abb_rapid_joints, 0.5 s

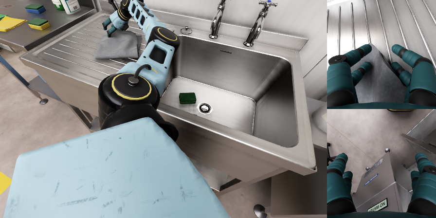R joints 144 54 -126 110 -59 91 136, 418 -242 1033, 0 0 -100, 0 100 0, 112, tips 19 -66 131, 19 66 131, -19 66 131, -19 -66 131. L joints 71 51 83 50 84 58 -61, 91 894 938, -49 56 -67, 82 56 -14, 33, tips 19 25 131, 19 -24 131, -19 -28 131, -19 26 131. Torso joints 611. Camera 78 71 1303, 20 56 -80, 94 -34 0
T_ROB_R: MoveAbsJ [144.4,54.1,-126.2,109.9,-59.2,90.8,136.1], vmax, fine, tool0;
T_ROB_R: g_MoveTo 111.7;
T_ROB_R: Set_thumb [18.6,-65.9,131.1];
T_ROB_R: Set_index [18.6,65.8,131.2];
T_ROB_R: Set_middle [-18.6,65.8,131.2];
T_ROB_R: Set_ring [-18.6,-65.8,131.2];
T_ROB_L: MoveAbsJ [71.4,50.9,83.4,49.5,84.2,58.3,-60.8], vmax, fine, tool0;
T_ROB_L: g_MoveTo 33.2;
T_ROB_L: Set_thumb [18.6,25.0,131.4];
T_ROB_L: Set_index [18.6,-24.4,131.0];
T_ROB_L: Set_middle [-18.6,-27.7,131.1];
T_ROB_L: Set_ring [-18.6,26.3,131.2];
Set_torso [611.4];

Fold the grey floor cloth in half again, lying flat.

T_ROB_R: Set_thumb [18.6,-65.8,131.2];
T_ROB_R: Set_index [18.6,65.7,131.2];
T_ROB_R: Set_middle [-18.6,65.7,131.2];
T_ROB_R: Set_ring [-18.6,-65.7,131.2];
T_ROB_L: MoveAbsJ [74.0,50.0,81.9,51.7,85.4,58.2,-63.4], vmax, fine, tool0;
T_ROB_L: g_MoveTo 52.7;
T_ROB_L: Set_thumb [18.6,35.6,131.4];
T_ROB_L: Set_index [18.6,-36.1,131.1];
T_ROB_L: Set_middle [-18.6,-35.8,131.1];
T_ROB_L: Set_ring [-18.6,35.7,131.2];
